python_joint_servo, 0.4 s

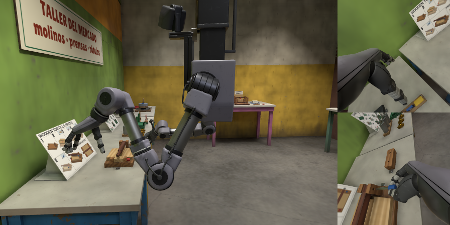R joints -16 31 105 0 -44 134, 485 -457 91, 80 36 -48, 15 -90 -42, 8, tips 15 35 123, 22 60 125, 5 57 125, -12 43 56, -28 40 51. L joints 21 16 135 17 -115 13, 464 307 302, 4 -1 -100, -100 0 -4, 96, tips 15 12 123, 26 -106 124, 5 -106 125, -16 -106 122, -40 -102 103. Torso joints 518. Base. Camera 57 1019 566, 14 -98 -17, -99 -14 -1
right.servo_j([-0.273, 0.545, 1.825, 0.002, -0.761, 2.331])
right.gripper.move(0.008)
right.move_thumb(0.015, 0.035, 0.123)
right.move_index(0.022, 0.060, 0.125)
right.move_middle(0.005, 0.057, 0.125)
right.move_ring(-0.012, 0.043, 0.056)
right.move_little(-0.028, 0.040, 0.051)
left.servo_j([0.364, 0.281, 2.360, 0.304, -2.011, 0.226])
left.gripper.move(0.096)
left.move_thumb(0.015, 0.012, 0.123)
left.move_index(0.026, -0.106, 0.124)
left.move_middle(0.005, -0.106, 0.125)
left.move_ring(-0.016, -0.106, 0.122)
left.move_little(-0.040, -0.102, 0.103)
torso.move(0.518)
base.move(0.000, 0.000, 0.000)

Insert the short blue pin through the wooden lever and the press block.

right.servo_j([-0.255, 0.472, 1.810, -0.113, -0.778, 2.405])
right.gripper.move(0.000)
right.move_thumb(0.022, 0.073, 0.102)
right.move_index(0.020, 0.035, 0.113)
right.move_middle(0.005, 0.038, 0.114)
right.move_ring(-0.012, 0.042, 0.056)
right.move_little(-0.027, 0.040, 0.051)
left.move_index(0.026, -0.105, 0.124)
